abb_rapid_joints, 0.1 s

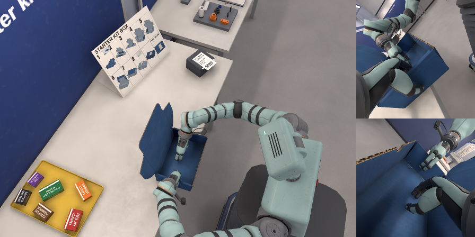R joints 63 35 -34 96 106 -94 -4, 525 -37 816, 1 4 -100, 6 100 4, 24, tips 13 21 104, 18 58 105, 3 58 106. L joints 122 64 -123 109 -34 27 106, 495 102 835, 1 -6 -100, -9 99 -6, 19, tips 12 -24 103, 18 -55 104, 4 -57 104. Torso joints 143. Base. Camera 321 509 2137, 19 -47 -86, -92 -38 0
T_ROB_R: MoveAbsJ [62.6,35.0,-33.7,96.3,106.0,-93.7,-3.7], vmax, fine, tool0;
T_ROB_R: g_MoveTo 24.3;
T_ROB_R: Set_thumb [13.0,21.0,104.4];
T_ROB_R: Set_index [17.5,57.8,105.1];
T_ROB_R: Set_middle [3.2,57.8,105.7];
T_ROB_L: MoveAbsJ [122.2,63.6,-122.5,108.9,-33.9,27.1,106.2], vmax, fine, tool0;
T_ROB_L: g_MoveTo 19.3;
T_ROB_L: Set_thumb [11.6,-24.4,103.0];
T_ROB_L: Set_index [17.6,-55.3,104.1];
T_ROB_L: Set_middle [3.8,-57.4,104.2];
Set_torso [142.7];
Set_base [0.0,0.0,0.0];

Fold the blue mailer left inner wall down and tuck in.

T_ROB_R: MoveAbsJ [61.9,34.7,-33.5,96.1,105.6,-93.1,-4.6], vmax, fine, tool0;
T_ROB_R: g_MoveTo 24.4;
T_ROB_R: Set_thumb [13.7,20.3,105.0];
T_ROB_R: Set_index [17.7,57.5,104.9];
T_ROB_L: MoveAbsJ [122.0,63.2,-123.3,109.4,-34.1,26.1,106.7], vmax, fine, tool0;
T_ROB_L: g_MoveTo 4.3;
T_ROB_L: Set_thumb [14.5,-31.8,101.3];
T_ROB_L: Set_index [17.7,-49.8,103.1];
T_ROB_L: Set_middle [3.8,-56.6,104.2];
